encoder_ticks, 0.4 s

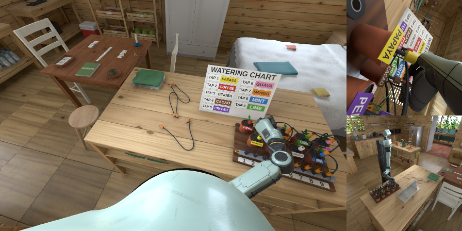R joints 49 15 97 62 -57 -135, 641 -389 960, 77 -60 -24, 62 78 5, 0, tips 19 42 129, 25 67 131, 8 54 77, -13 51 68. Torso joints 602. Base. Camera 103 19 1575, 59 15 -79, 25 -97 0
2601,2216,3157,2751,1402,512,0,19,42,129,25,67,131,8,54,77,-13,51,68,602,0,0,2048

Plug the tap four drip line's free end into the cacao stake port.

2603,2215,3154,2755,1402,506,0,23,60,119,29,48,118,8,54,76,-13,52,67,602,0,0,2048
